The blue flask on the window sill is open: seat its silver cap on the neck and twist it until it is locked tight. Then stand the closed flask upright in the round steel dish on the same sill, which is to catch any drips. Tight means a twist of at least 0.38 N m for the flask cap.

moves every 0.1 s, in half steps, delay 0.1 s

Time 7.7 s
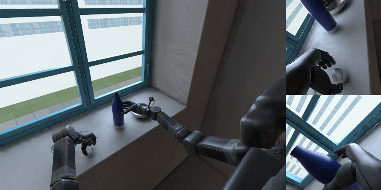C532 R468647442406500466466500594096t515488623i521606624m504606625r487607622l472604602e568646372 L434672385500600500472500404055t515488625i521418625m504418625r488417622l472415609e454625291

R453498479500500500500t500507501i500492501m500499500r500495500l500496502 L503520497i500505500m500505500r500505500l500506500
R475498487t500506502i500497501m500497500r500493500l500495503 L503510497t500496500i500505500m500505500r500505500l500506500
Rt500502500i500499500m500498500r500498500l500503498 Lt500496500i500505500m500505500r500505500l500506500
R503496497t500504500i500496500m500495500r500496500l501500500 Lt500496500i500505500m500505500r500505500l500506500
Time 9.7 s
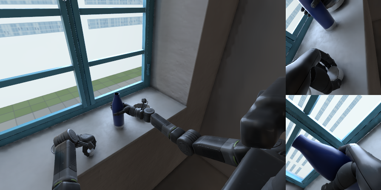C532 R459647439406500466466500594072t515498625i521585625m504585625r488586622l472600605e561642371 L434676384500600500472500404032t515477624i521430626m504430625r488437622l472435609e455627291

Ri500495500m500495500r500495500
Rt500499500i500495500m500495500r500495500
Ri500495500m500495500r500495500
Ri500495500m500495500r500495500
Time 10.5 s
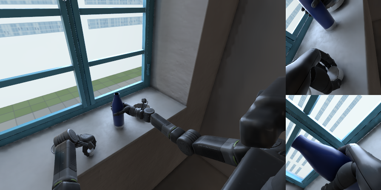C532 R459647439406500466466500594065t515495624i521578625m504572625r488575622l473599605e561642371 L434676384500600500472500404032t515477624i521430626m504430625r488437622l472435609e455627291

Rt501506501i500497499m500499499r500498500l500499501
Rt501521502i500490499m500496498r500497499
Rt501533500i500484497m500493497r500496499
Rt501532499i499483497m500490497r500494499
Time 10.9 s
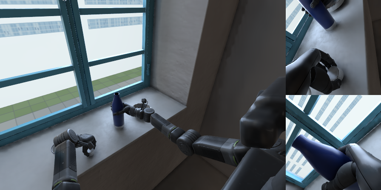C532 R459647439406500466466500594055t515503626i521576625m504571625r487575622l472598606e561642371 L434676384500600500472500404032t515477624i521430626m504430625r488437622l472435609e455627290

Ri499483497m500489497r501493499
hold
Rt500524499r501493498
hold
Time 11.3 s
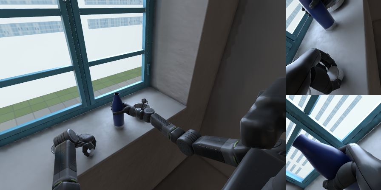C532 R459647439406500466466500594050t515508625i521575625m504570625r488575622l472598606e561642371 L434676384500600500472500404032t515477624i521430626m504430625r488437622l472435609e455627291

hold
hold
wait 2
Re504492508
Re511490515
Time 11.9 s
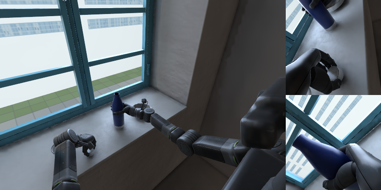C532 R459647439406500466466500594050t515508625i521575625m504570625r488575621l472598606e561642371 L434676384500600500472500404032t515477624i521430626m504430625r488437622l472435609e455627291

Re514490517
Re514490517
hold
Rt499524499e510488516
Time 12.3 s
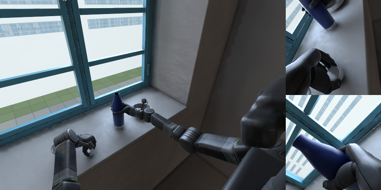C532 R459647439406500466466500594050t515508625i521575625m504570625r488575621l472598606e564641374 L434676384500600500472500404032t515477624i521430626m504430625r488437622l472435609e455627291

R504498498e513486519
R504496498e513488516 L503490497500498500500
R504490495 L504470495500494500500
R501482490 L505448494500486500500e478488482
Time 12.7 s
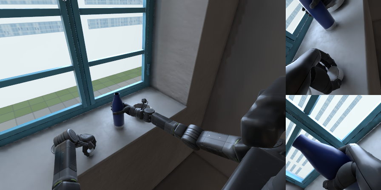C532 R459647439406500466466500594050t515508625i521575625m504570625r488575621l472598606e567639376 L434676384500600500473500404032t515477624i521430626m504430625r488437622l472435609e455626290

R498472480500502500500 L508426491500476500500
R495466472 L508418484500468500500
R494468461501504498500 L508420478500464500500
R490474455501504498500 L506426477500464500500
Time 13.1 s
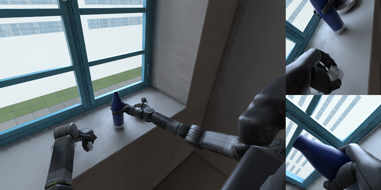C532 R459644436406500467467501594049t513508625i520575624m504569625r488575621l472598605e572641377 L435662383500600500489500401032t515477624i521430626m504430625r488437622l472435609e449624284

R490484450500504500500 L506428477500462500500
R488492449500506500500 L506430477501462498500
R488496446503506500500 L506430477500464497500
R488494446503506500500 L505428478498464499500
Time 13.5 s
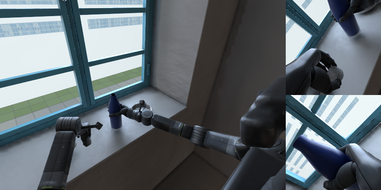C532 R456641426404500471471501596049t513508625i520575624m504569625r488575621l472598605e578642379 L436647378500600501517501401032t515477624i521431626m504430625r488437622l472435609e445621279

R488496446501506498500t502524499m501491496r500494499 L507428480500464500500
R490496447 L508428478500462500500
R490500447501504498500e496494505 L506428477498462499500
R490498447501506498500e491500498 L506428477497464500500
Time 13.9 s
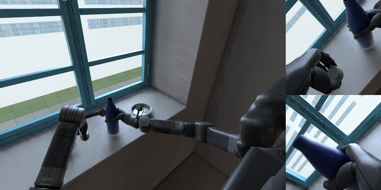C532 R453642415403501475475500597049t514508625i520575624m504569625r487575621l472598605e581637383 L437633374501600501543500410032t515477624i521431626m504430625r488437622l472435609e443616279

R488498446498506499500e488498498 L508428478499464502500
R488496446500506500500e486496498 L509430479500464500500
R488500446501506498500 L509434479500462500500
R487498447501506498500 L510436485499462502500
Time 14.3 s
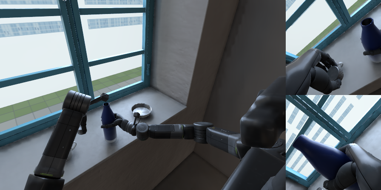C532 R451642404402501479479500598049t514508625i520575624m504569625r487575622l472598605e580638383 L438618369501600500566500424032t515477624i521431626m504430625r488437622l472435609e443608282

R488496449501504498500 L514448493499464502500
R488498446500504500500 L517460504498464499500e519456537
R490500450500506500500 L523474516498464499500e523458538
R490502453501506498500t502524499l499500500 L526488525500464500500e528458541
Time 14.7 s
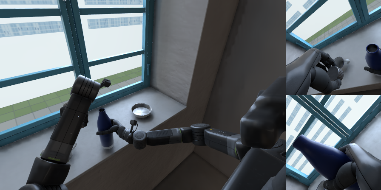C532 R448643393401501484484500599049t514508625i520575624m504569625r487575622l472598605e576640380 L440607368501600500584500446032t515477624i521431626m504430625r488437622l472435609e446600289

R492504460 L530500536499462502500e537462546
R493506465500502500500 L532506543499462502500e543462549
R496512473498502499500 L534512544500464500500e550464552
R498510483t503524499l500501499 L531508541502468501500e549468544
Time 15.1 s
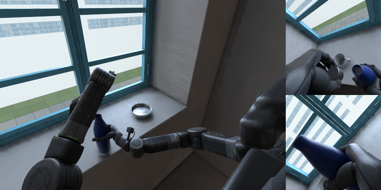C532 R446645385401501487487500599049t514508625i520575624m504569625r487575622l471598605e573643377 L446607376501600500596499471032t515477624i521431626m504430625r488437622l472435609e453591298

R499510489501502498500 L524508530500476500500e545480537
R499508492t502523499m500491497l501488504 L516504518500484500500e534488528
Rl501486505 L509498505502492501500e515492513
hold
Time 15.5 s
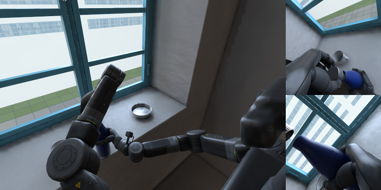C532 R445647383401501488488500599049t514508625i520575625m504569625r487575621l472596606e571644375 L451609383501600500599499489032t515477624i521431626m504430625r488437622l472435609e462586306

Rt501524499i501483497r500493499l501497501 L498498496t500487497m501505499
hold
L501500496502500501500
L504506493510500503500e480504483
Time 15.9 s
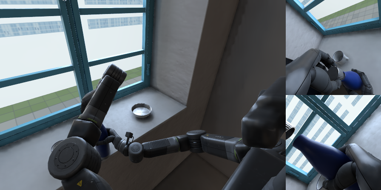C532 R445647382401501488488499599049t516507625i521574624m504569625r487574622l472590608e571644375 L451609383500600500600500490032t515477624i521431626m504430625r488437622l472435609e462586306

L505512491519500508500e468508473
R501498496 L503516490521500509500e466504469
L503516490519500508500e472498474
Rt499524499i499485498r500493499l500498501 L502512494e483498483
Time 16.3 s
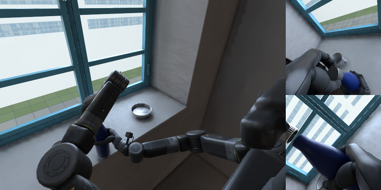C532 R445647382401501488488500599049t516507625i521574624m504569625r487574622l472590608e571645375 L452612382495599511599506491032t514478624i521431626m504430626r488437622l472435609e457587302

L501512498e494500492
L499506504e503490503
Rt499524499i500484497r501492498l500498501 L496504507498500499500e506490505
L498500509491500495500e517488514
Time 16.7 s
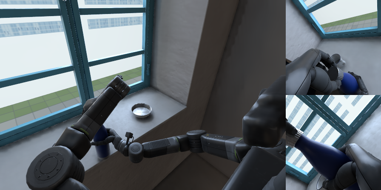C532 R445647382401501488488499599050t516507625i521575625m504569625r487573622l472591608e571644375 L451615383493599516599508491032t514478624i521431626m504430625r488437622l472435609e455586299

L498500506484500492500t502485497
Rt497525499i500485498r500493499l501501499 L497502503479500491500
L500502500481500492500
Rt496524499l502497501 L501506498488500495500
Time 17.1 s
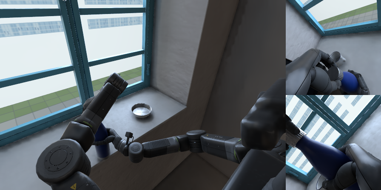C532 R445647382401502488488500599050t516507625i521574625m504568625r487573622l471593608e571645375 L451615384499600505600502491032t514478624i521432626m504431625r488437622l472435609e459584303

Rm501493497l501492502 L503506497
L501506496
Rt497525499r501492498l500496501 Lt503485497
hold
